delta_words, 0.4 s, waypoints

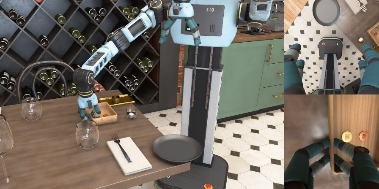R -234 555 1097, 2 97 26, 91 -12 39, 0, tips 19 -8 130, 19 8 131, -19 7 130, -19 -9 130. L 139 182 988, 0 100 0, -93 0 36, 112, tips 19 66 131, 19 -66 131, -19 -66 131, -19 66 131. Camera 582, 0 37 93, 100 0 0

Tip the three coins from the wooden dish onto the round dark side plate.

R right 30 up 53 near 30 tipnear 4 cw 5 tipright 2t500526484i500461470m500463470r500537471 L right 0
